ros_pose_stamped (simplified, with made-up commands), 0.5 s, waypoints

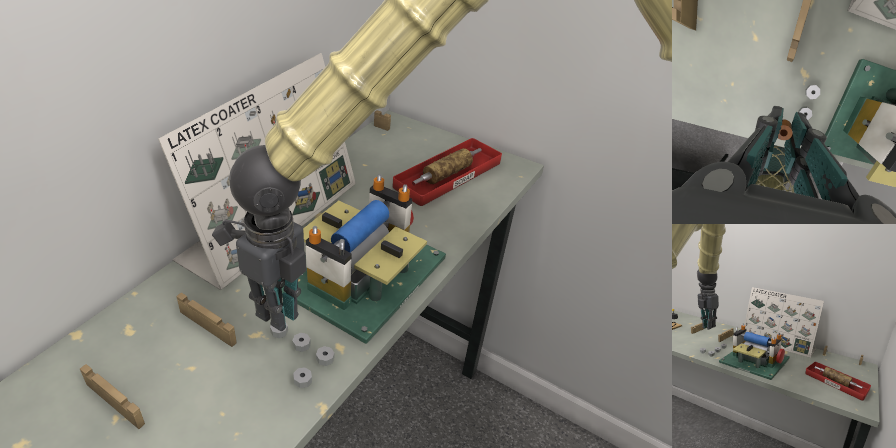R 737 -132 137, 1 0 -100, -27 -96 0, 15. Base. Camera 432 397 792, 29 -72 -63, -93 -37 0
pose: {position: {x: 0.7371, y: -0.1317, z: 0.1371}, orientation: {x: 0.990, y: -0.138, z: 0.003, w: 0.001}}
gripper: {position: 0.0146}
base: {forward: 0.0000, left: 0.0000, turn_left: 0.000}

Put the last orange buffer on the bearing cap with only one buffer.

pose: {position: {x: 0.7155, y: -0.2065, z: 0.2152}, orientation: {x: 0.991, y: -0.137, z: 0.000, w: 0.001}}
gripper: {position: 0.0000}
